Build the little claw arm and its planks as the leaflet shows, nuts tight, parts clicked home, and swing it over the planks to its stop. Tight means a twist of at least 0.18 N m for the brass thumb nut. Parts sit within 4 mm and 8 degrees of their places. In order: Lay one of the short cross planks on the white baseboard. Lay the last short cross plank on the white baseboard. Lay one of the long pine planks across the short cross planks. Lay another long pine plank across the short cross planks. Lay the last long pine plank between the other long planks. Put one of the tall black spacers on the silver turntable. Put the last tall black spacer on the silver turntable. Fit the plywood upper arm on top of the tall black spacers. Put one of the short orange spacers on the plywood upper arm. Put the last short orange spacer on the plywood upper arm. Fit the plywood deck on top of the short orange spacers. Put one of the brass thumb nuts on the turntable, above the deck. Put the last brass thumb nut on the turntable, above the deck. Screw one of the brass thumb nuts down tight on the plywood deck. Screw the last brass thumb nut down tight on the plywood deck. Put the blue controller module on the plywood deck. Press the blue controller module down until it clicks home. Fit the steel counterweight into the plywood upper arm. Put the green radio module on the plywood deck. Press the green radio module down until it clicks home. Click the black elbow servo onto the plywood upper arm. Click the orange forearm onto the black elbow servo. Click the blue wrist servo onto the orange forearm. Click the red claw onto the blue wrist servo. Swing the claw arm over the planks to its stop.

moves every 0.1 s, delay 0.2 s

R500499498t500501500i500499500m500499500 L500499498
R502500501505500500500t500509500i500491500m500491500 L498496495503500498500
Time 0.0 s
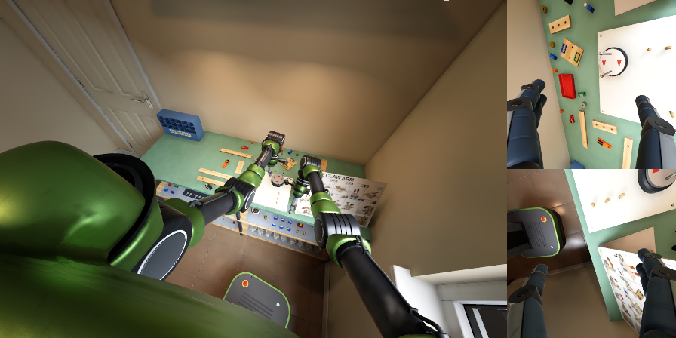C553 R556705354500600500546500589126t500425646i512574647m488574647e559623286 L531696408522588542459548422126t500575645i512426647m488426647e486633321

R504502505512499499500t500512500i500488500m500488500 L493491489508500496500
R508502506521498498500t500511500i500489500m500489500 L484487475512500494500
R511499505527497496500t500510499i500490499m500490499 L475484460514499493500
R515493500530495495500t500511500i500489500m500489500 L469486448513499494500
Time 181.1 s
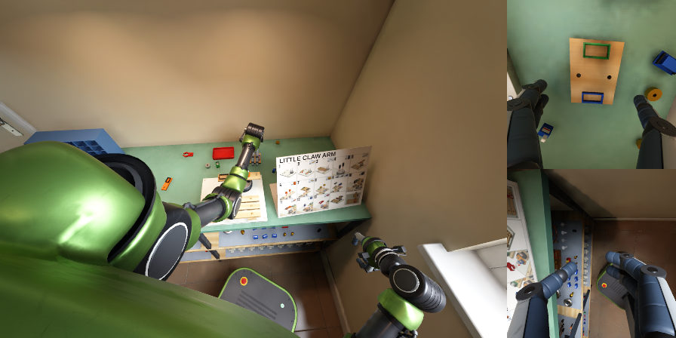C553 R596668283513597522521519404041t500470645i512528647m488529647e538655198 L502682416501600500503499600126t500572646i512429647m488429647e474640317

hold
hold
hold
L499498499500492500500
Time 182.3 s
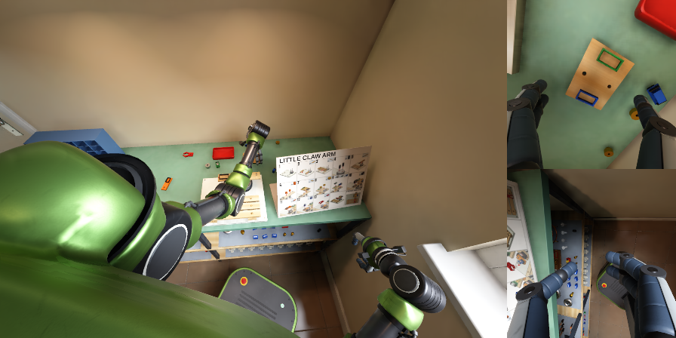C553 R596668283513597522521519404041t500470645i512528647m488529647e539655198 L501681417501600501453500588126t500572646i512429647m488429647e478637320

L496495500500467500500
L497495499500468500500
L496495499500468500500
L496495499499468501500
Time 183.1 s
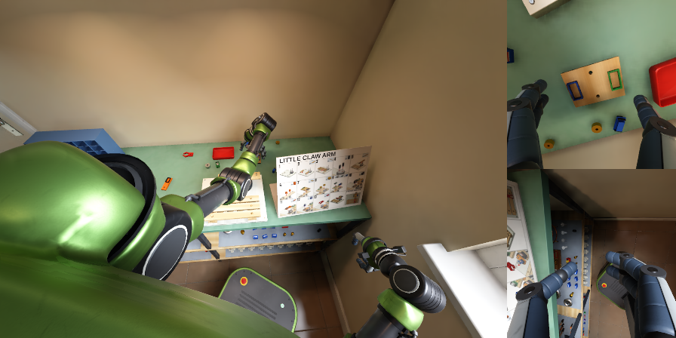C553 R596668283513597522521519404041t500470645i512528647m488529647e539655198 L498678417500600500404500529126t500572646i512429647m488429647e483626331

L495502499499481500500
L496503499499489500500
hold
hold
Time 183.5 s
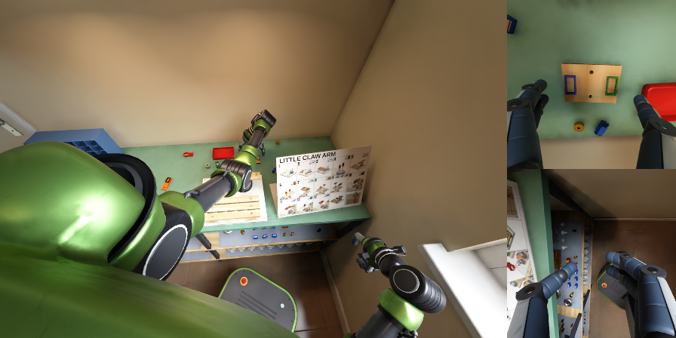C553 R596668283513597522521519404041t500470645i512528647m488529647e539655198 L496679417500600500400500504126t500572646i512429647m488429647e483621335

hold
hold
L501510499501500500500
L502521499
L502527499
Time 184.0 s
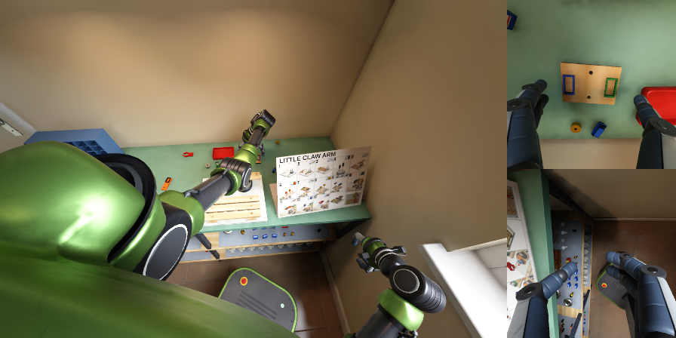C553 R596668283513597522521519404041t500470645i512528647m488529647e539655198 L496680417500600500400500503126t500572646i512429647m488429647e483620336

L501525500
L501519500
L500514499
L500508498
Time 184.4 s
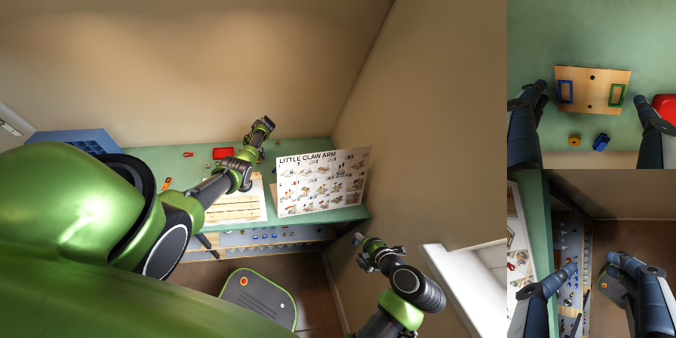C553 R596668283513597522521519404041t500470645i512528647m488529647e539655198 L497689417500600500400500502126t500572646i512429647m488429647e484618337

hold
hold
Lt500496500i500504500m500504500
Lt500495500
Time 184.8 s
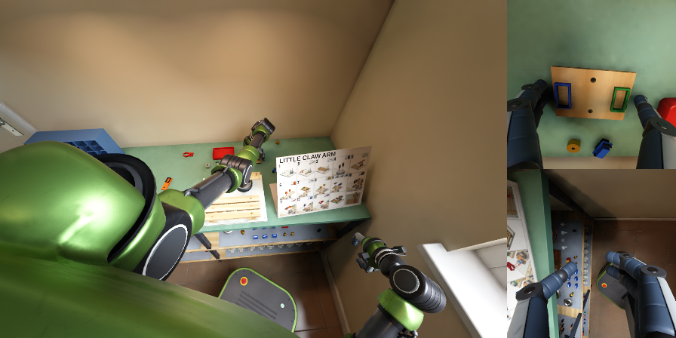C553 R596668283513597522521519404041t500470645i512528647m488529647e539655198 L497690418500600501400500502126t500573646i512428647m488428647e484618338

Li500505500m500505500
Lt500494500i500506500m500506500
Lt500494500i500507500m500506500
Lt500494501i500507501m500507501
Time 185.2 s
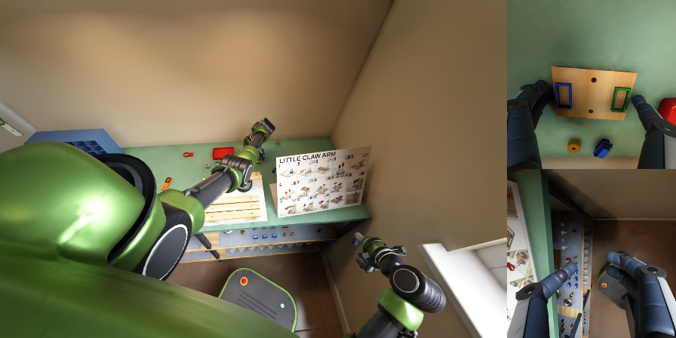C553 R596668283513597522521519404041t500470645i512528647m488529647e539655198 L497690417500600501400500503121t500569645i512431646m488431646e484618337

Lt500494501i500508501m500507501
Lt500493501i500508501m500507501
Lm500507501
Lt500494500i500508501m500507501
Lt500499500i500503501m500507501
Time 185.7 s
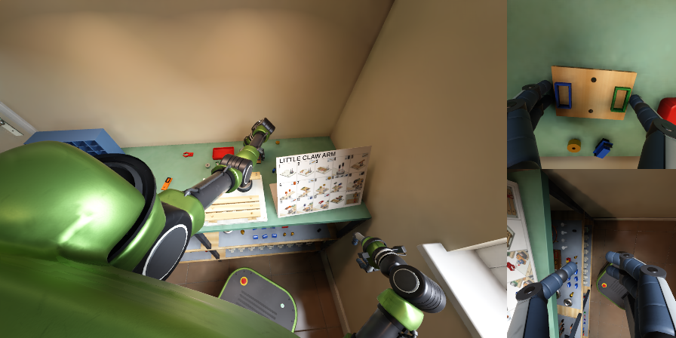C553 R596668283513597522521519404041t500470645i512528647m488529647e539655198 L497690418500600501400500503110t500563645i512436646m488436646e484618337

hold
Lt500494501i500506501m500505501
Lt500487502i500511502m500509502
Lt500479502i500516502m500514502
Lt500479501i500517502m500516502
Lt500480501i500518502
Lm500517502
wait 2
L499488498500503500500
L500473498500507500500
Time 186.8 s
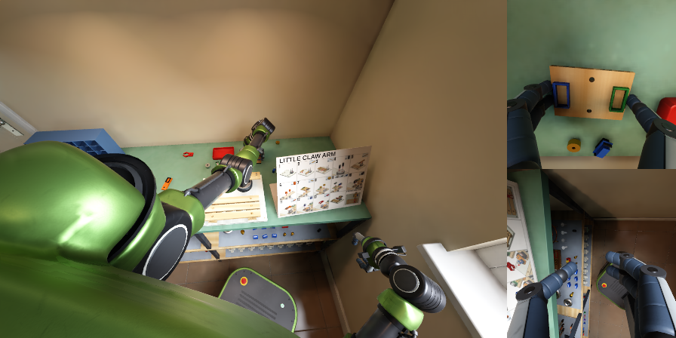C553 R596668283513597522521519404041t500470645i512528647m488529647e539655198 L497690418500600501400500503104t500560645i512438646m488438646e484618337

L500460499501513500500
L500455499501518500500
L499455498500521501500
L500455498500522501500
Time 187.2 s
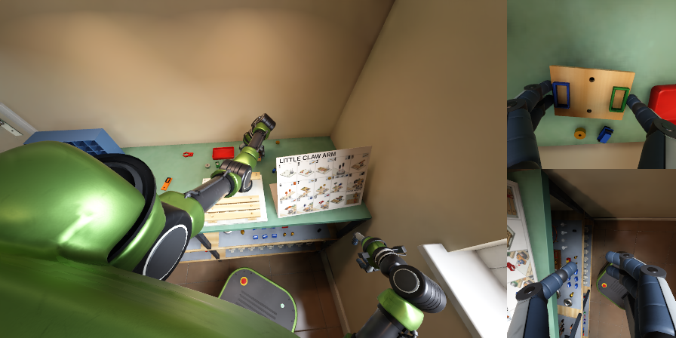C553 R596668283513597522521519404041t500470645i512528647m488529647e539655197 L497680417501600501401501515104t500560645i512438646m488438646e483623333

L500456498500523501500
L500457497500523500500
L498457493500523500500
L497459486500522500500
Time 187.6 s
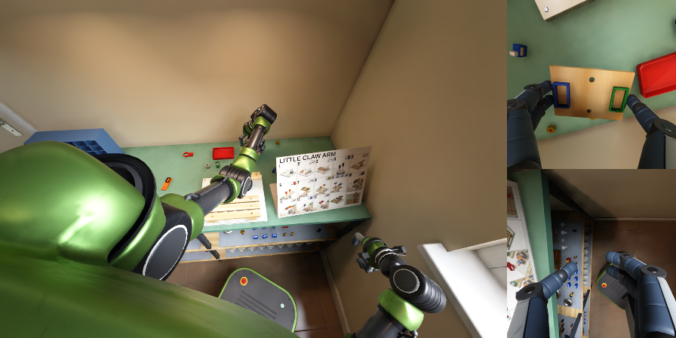C553 R596668283513597522521519404041t500470645i512528647m488529647e539655198 L497665417500600501409500541104t500560645i512438646m488438646e482627330

L495465478499522500500
L494470471499522500500
L492478465499523500500
L491483461500523500500
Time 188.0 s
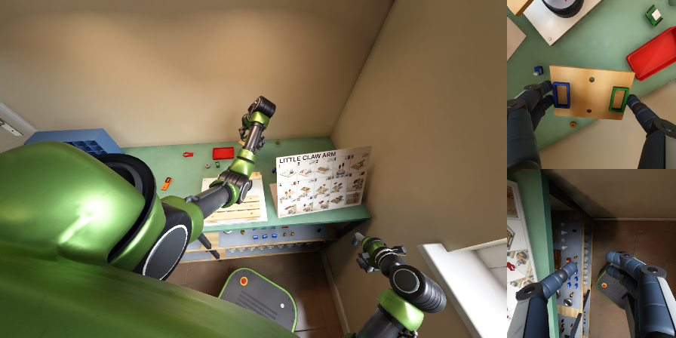C553 R596668283513597522521519404041t500470645i512528647m488529647e539655198 L496652411501600500423500564104t500560645i512438646m488438646e481631326

L491489458500523500500
L491493457500523500500
L491496457499522500500
L491498457499522500500
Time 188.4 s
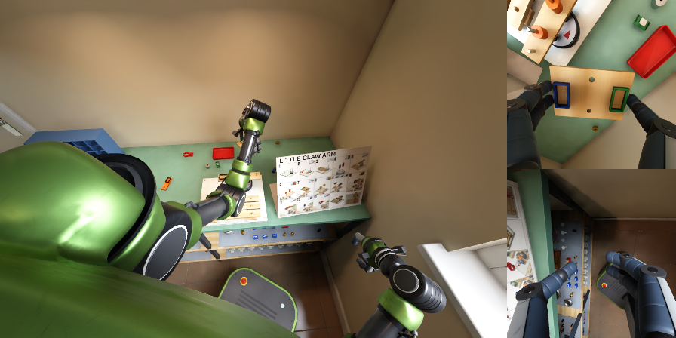C553 R596668283513597522521519404041t500470645i512528647m488529647e539655198 L493647397501600501443500583104t500560645i512438646m488438646e477640316

L491499458499522500500
L490500457500523500500
L490501457500523500500
L490502458499522500500
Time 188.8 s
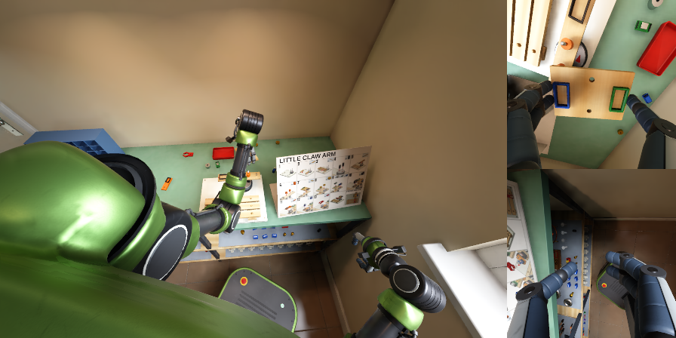C553 R596668283513597522521519404041t500470645i512528647m488529647e539655198 L490647383501600500467500595104t500560645i512438646m488438646e472647305

L492504464499518500500
L494507472499513500500
L497506483500508500500
hold
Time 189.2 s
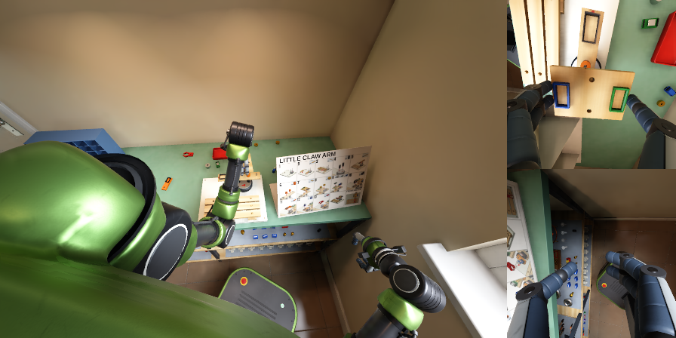C553 R597668283513597522521519404041t500470645i512528647m488529647e539655198 L487649370501600500490500599104t500560645i512438646m488438646e468652295

hold
hold
L499507500499500499500
L499513500498500499500
L499515500
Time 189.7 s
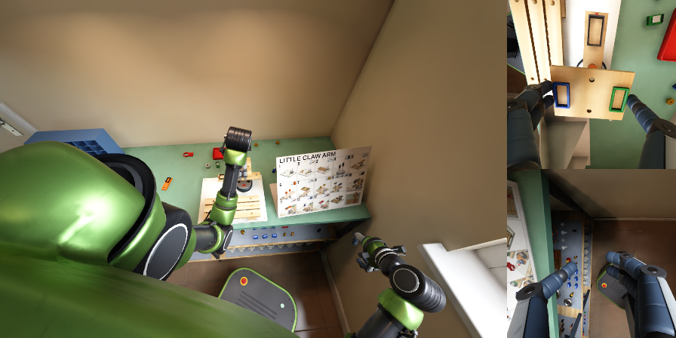C553 R596668283513597522521519404041t500470645i512528647m488529647e539655198 L487650369501600500493500600104t500560645i512438646m488438646e467653292

L500512499
L500507499
hold
hold
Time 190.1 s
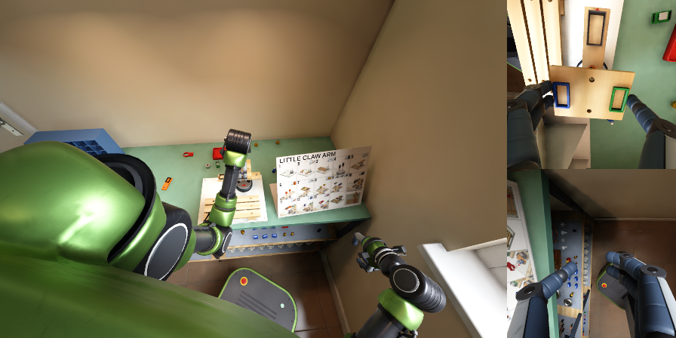C553 R597668283513597522521519404041t500470645i512528647m488529647e539655198 L487654369501600498493502600104t500560645i512438646m488438646e466654290

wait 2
L500501499501500501500
L500503499
L500505499501500501500
L500506499
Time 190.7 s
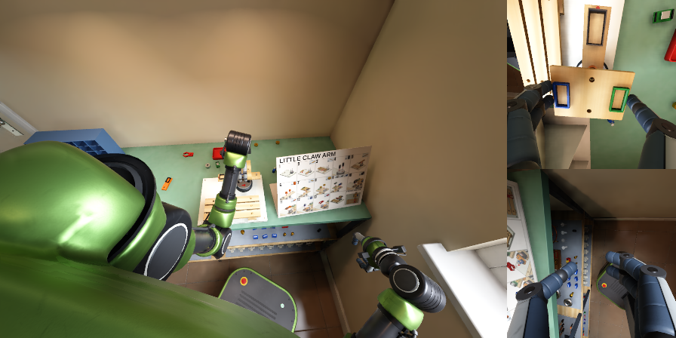C553 R596668283513597522521519404041t500470645i512528647m488529647e539655198 L487655369501600498493502600104t500560645i512438646m488438646e466654289

L500506499
L499506499
L499506499
L499506499
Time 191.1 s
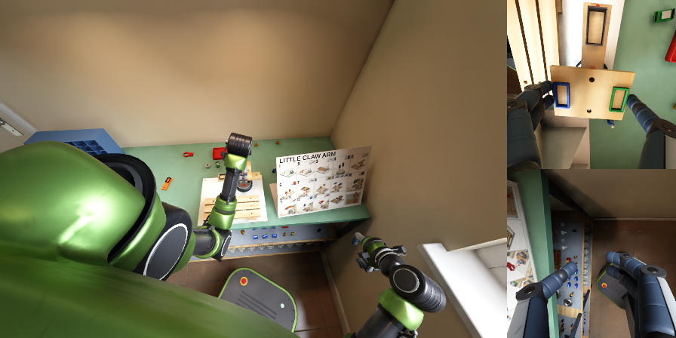C553 R596668283513597522521519404041t500470645i512528647m488529647e539655198 L487657369500600499493501600104t500560645i512438646m488438646e465655288

L500506499
L500506499
L500506499
L500505499
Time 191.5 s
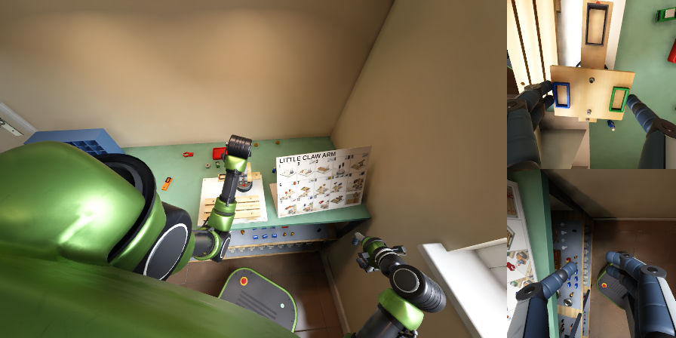C553 R596668283513597522521519404041t500470645i512528647m488529647e539655198 L487660369500600499493501600104t500560645i512438646m488438646e465655286

L500503499
hold
hold
L500501499t500490501i500509501m500508501
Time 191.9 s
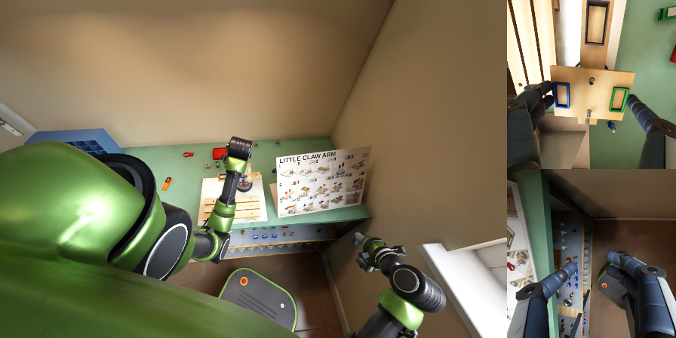C553 R597668283513597522521519404041t500470645i512528647m488529647e539655198 L487661369500600499493501600104t500560645i512438646m488438646e464655286

L500497500t500496501i500504501m500504501
L501486504501499500500t500489502i500510502m500509502
L503474512503497499500t500481501i500515502m500515502
L506470530506494496500t500479501i500518502m500518502
L510475547509491494500t500483499i500515501m500515501
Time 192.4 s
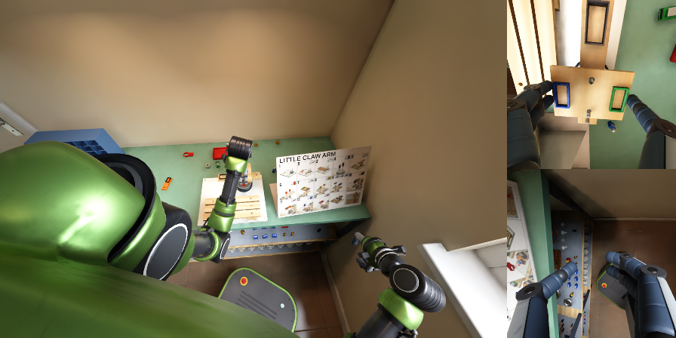C553 R597668283513597522521519404041t500470645i512528647m488529647e539655198 L487659369500600499493501600104t500558646i512436646m488437646e465654289

L512483559510488492500t500485498i500515499m500514499
L513488562510488492500t500499500i500498499m500497499
L509493544507491494500t500495500i500503499m500503499
L504496523t500496500i500509499m500509499
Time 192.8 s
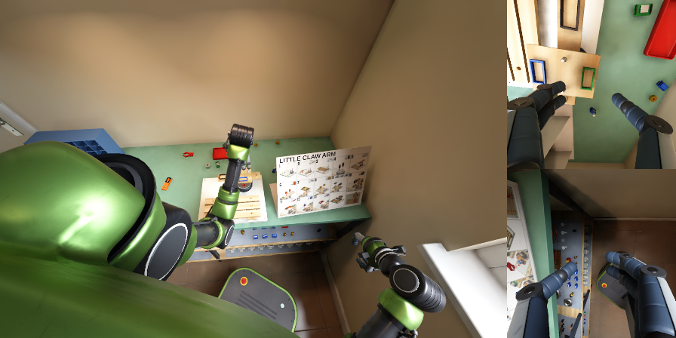C553 R596668283513597522521519404041t500470645i512528647m488529647e539655198 L491651386507599509482492598059t500535645i512459647m488458647e469650301

Lt500495500i500512500
Lt500495500i500512500m500512500
Lt500498500i500506500
Lt500492498i500504499m500504499
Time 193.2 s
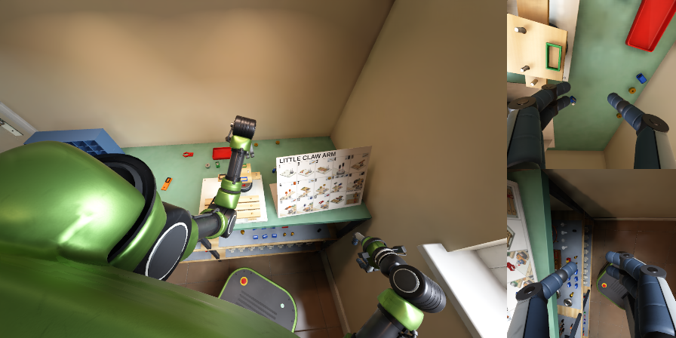C553 R596668283513597522521519404041t500470645i512528647m488529647e539655198 L493650395510599514475489596048t500531645i512466647m488465646e470648304

Lt500497500i500505500m500504500
Lt500496499i500504499m500504499
L500499499t500501501i500501500m500501500
L501501503500499500500t500497500i500502500m500502500
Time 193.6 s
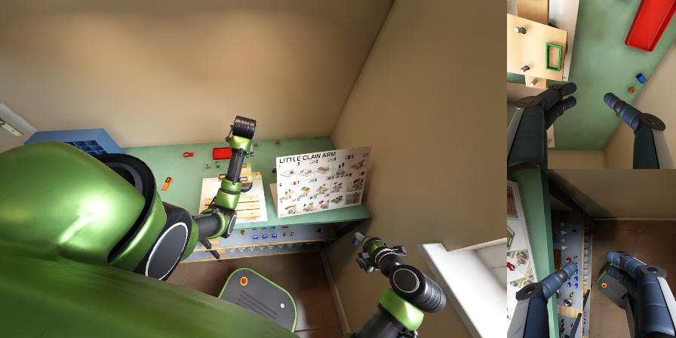C553 R596668283513597522521519404041t500470645i512528647m488529647e539655198 L493650395510599514475489596037t500526645i512472646m488471646e470648304

L503507515500497498500t500501501i500499501m500500501
L506514530499494497500t500498500i500502500m500502500
L508521544499491495500t500502500i500501500m500501500
L510525552499490495500t500502500i500501500m500501500
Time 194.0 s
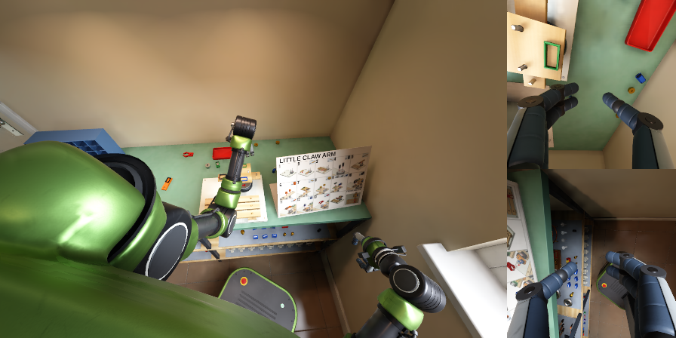C553 R596668283513597522521519404041t500470645i512528647m488529647e539655198 L493651398511598514473489596035t500525645i512473646m488473646e470647307

L510528556500489494500
L511528557500489494500
L511528557500488494500
L511528556500488494500
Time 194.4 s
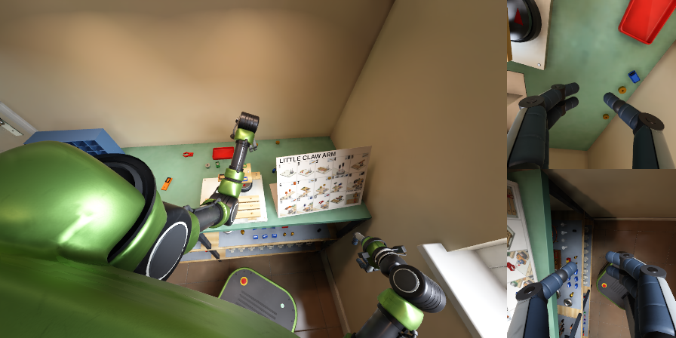C553 R596668283513597522521519404041t500470645i512528647m488529647e539655198 L497660415515598514462493592036t500527645i512474646m488474646e473640317

L511529556500488494500
L510529553500489494500
L508527543500491495500
L505523529500494497500
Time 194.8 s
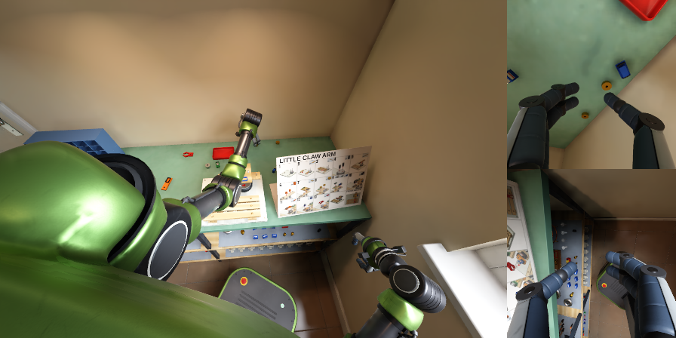C553 R596668283513597522521519404041t500470645i512528647m488529647e539655198 L501671435520597514449498586036t500527645i512474646m488474646e476628331

L503514514501497498500
hold
L500500500
hold
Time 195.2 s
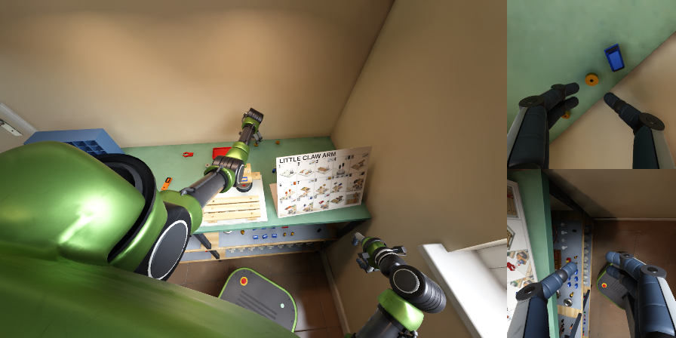C553 R596668283513597522521519404041t500470645i512528647m488529647e539655197 L503678445522596515443500582036t500527645i512474646m488474646e477619338

hold
L500509498
L501519497
L501524497
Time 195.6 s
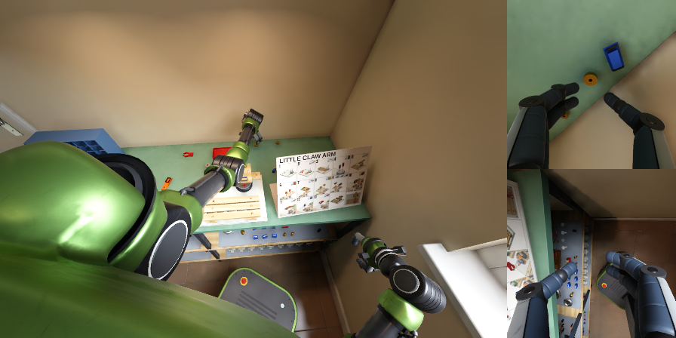C553 R596668283513597522521519404041t500470645i512528647m488529647e539655198 L503678445523596516443500582036t500527645i512474646m488474646e477619338

L501521498
L500516498
L500513498
L499508499t500497500i500502500m500503500
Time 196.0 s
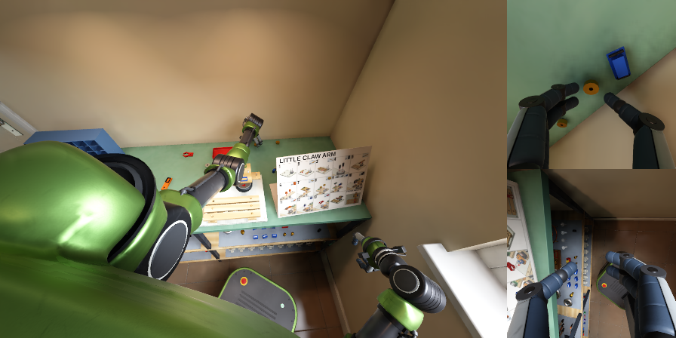C553 R596668283513597522521519404041t500470645i512528647m488529647e539655198 L503686445523596516443500582036t500527645i512474646m488474646e478618339

Lt500498500m500502500
Lt500497500m500502500
Lt500494498i500506499m500504499
Lt500500501i500502500m500500501
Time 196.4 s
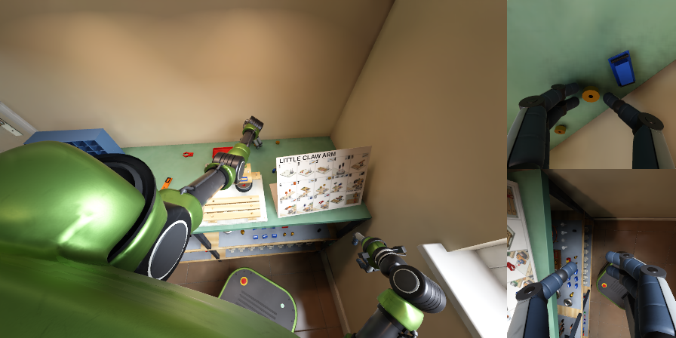C553 R596668283513597522521519404041t500470645i512528647m488529647e539655198 L503689445523596516443500582033t500525645i512474646m488476646e478617340

Lt500497500i500503500m500503500
Lt500497501i500504501m500504501
L499500499m500505500
Lt500496500m500505500
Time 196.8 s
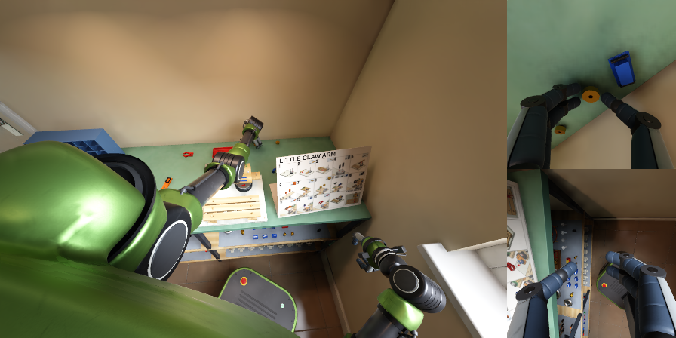C553 R596668283513597522521519404041t500470645i512528647m488529647e539655198 L503689445523596516443500582027t500521645i512476646m488479647e478617340

Lt500495500i500505500m500506500
Lt500495500i500506500m500506500
Lt500501500m500501500
Li500505500m500500499
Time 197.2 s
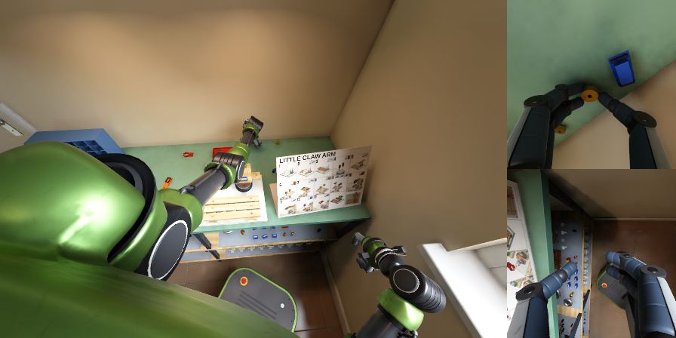C553 R596668283513597522521519404041t500470645i512528647m488529647e539655198 L503689445523596516443500582019t500518646i512480647m488483648e478617340

Lt500496498i500502499m500505498
Lt500491498i500503499m500507498
Lt500489497i500504498m500508498
Li500505498
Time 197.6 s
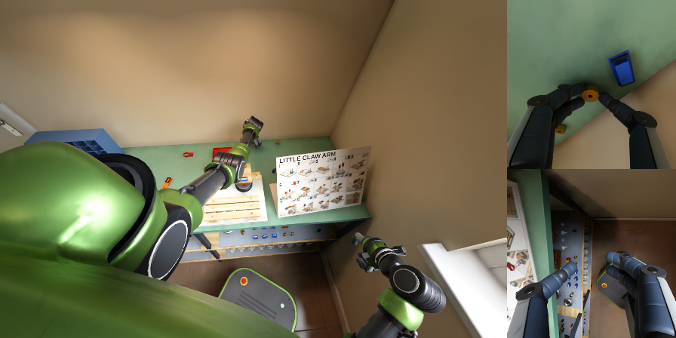C553 R596668283513597522521519404041t500470645i512528647m488529647e539655198 L503689445523596516443500582018t500518645i512481647m488483647e478617340

Lt500492497i500506498
Lm500508497
hold
hold
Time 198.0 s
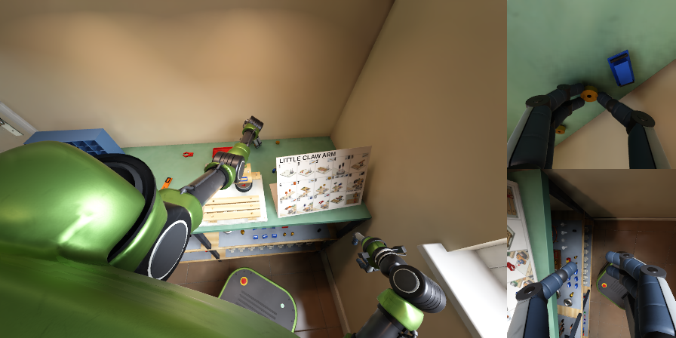C553 R596668283513597522521519404041t500470645i512528647m488529647e539655198 L503689445523596516443500582017t500516645i512481646m488483647e478617340

L497491491
L494482482
L490480466
L488484454
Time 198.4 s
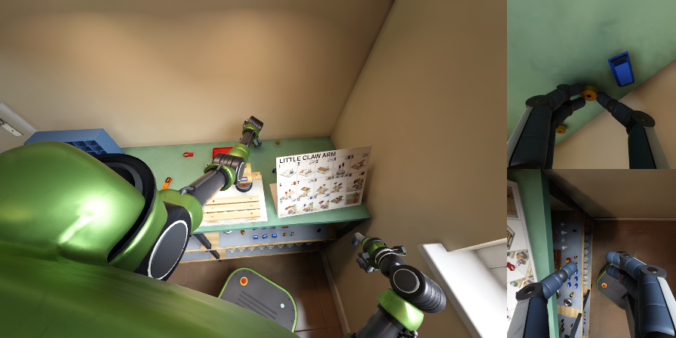C553 R596668283513597522521519404041t500470645i512528647m488529647e539655197 L502687443523596516443500582013t500515645i512481646m488486646e477622336

L488491451
L490496459
L494498475499500500500
L497500488
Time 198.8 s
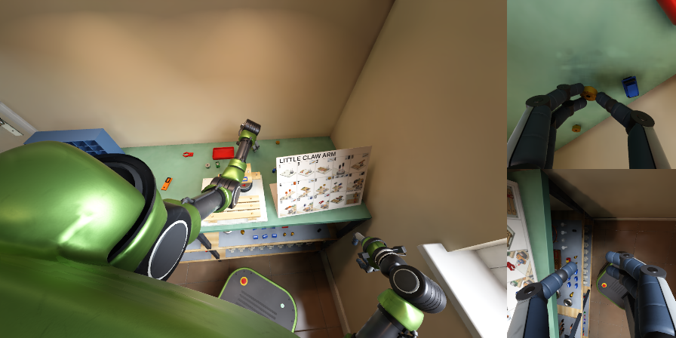C553 R596668283513597522521519404041t500470645i512528647m488529647e539655198 L499683428523596517443499582013t500514644i512481646m488486646e473637322

Lt500496499m500505499
Lt500497500m500504499
hold
L500498499i500505499
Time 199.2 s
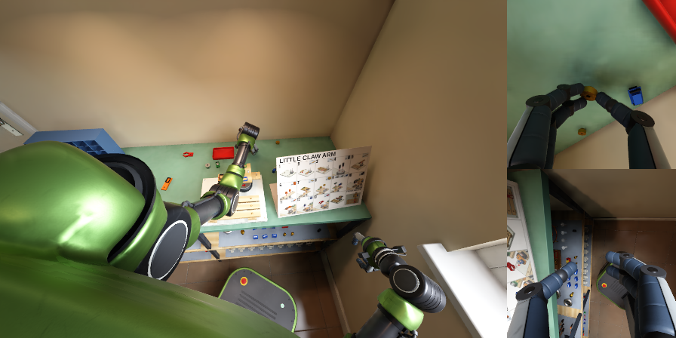C553 R596668283513597522521519404041t500470645i512528647m488529647e539655198 L498683425523596516443500582014t500515645i512481646m488487646e472639319

R500495499e501496501 L500494499t500496498i500504499e500495501
R500487499e501488501 L500486499e500487501
R500477499e502480501 L500477499e500479501
R500470499e503476502 L500469499e501474501
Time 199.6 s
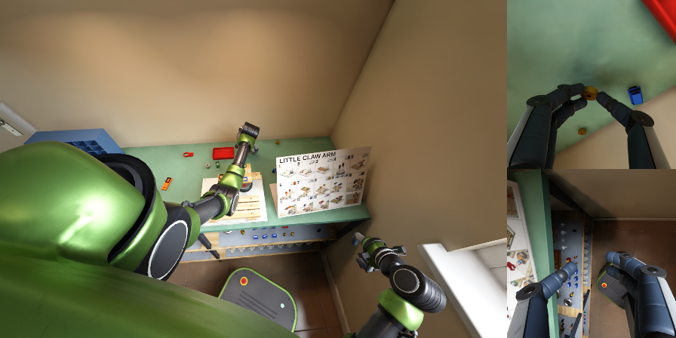C553 R596667283513597522521519404041t500470645i512528647m488529647e539655198 L498682425523596516443500582014t500515645i512482646m488487646e472639319

R500468499e503475503 L500467499e501473501
R500470499e502475502 L500469499e501473501
R500473499e501474501 L500473499e500473501
R500475499e500474500 L500475499e500473500
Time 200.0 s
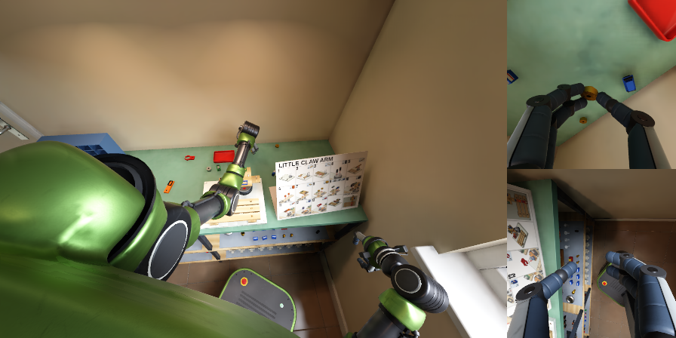C553 R596666283513597522521519404041t500470645i512528647m488529647e539655199 L498681426523596516443500582014t500515645i512482646m488487646e472639320

R500479499e498473498 L500478499e500474500
R499487499e498479498 Le500480500
hold
hold
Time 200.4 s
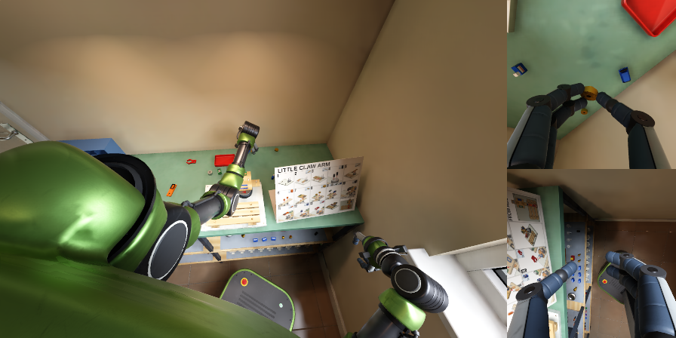C553 R596667283513597522521519404041t500470645i512528647m488529647e539655198 L498682426523596516443500582014t500515645i512482646m488487646e472639320

R500499499 L500498499
hold
hold
L495494484
L489489468500500499500
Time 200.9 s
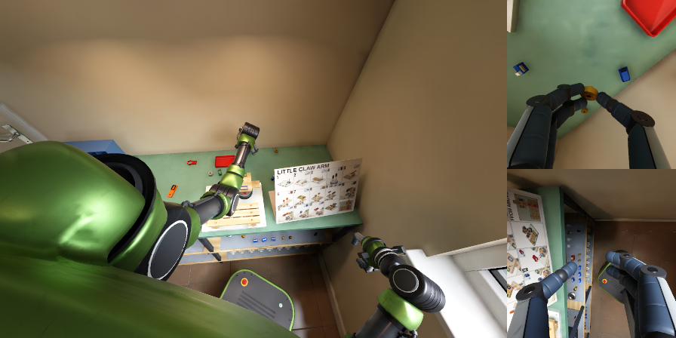C553 R596668283513597522521519404041t500470645i512528647m488529647e539655198 L498683425523596516443500582014t500515645i512482646m488487646e472639319

L484484450
L481481442500500498500t500496499i500505498m500505498
L479480437t500495499
L479480435499500498500i500506498m500506497
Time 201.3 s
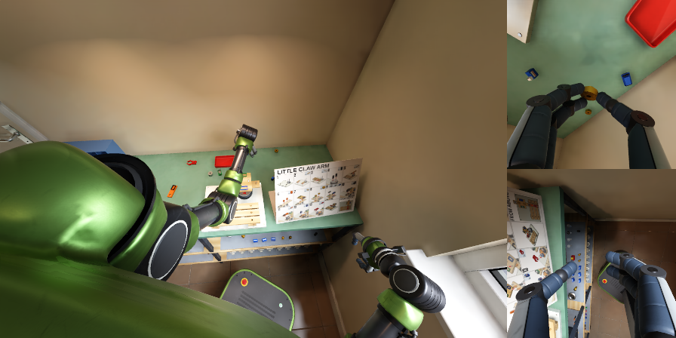C553 R596668283513597522521519404041t500470645i512528647m488529647e539655197 L495679414523596516443500582014t500515645i512482646m488487646e469647308

L479480435
L479480435498500498500t500494498
L479480435m500505498
L480482436
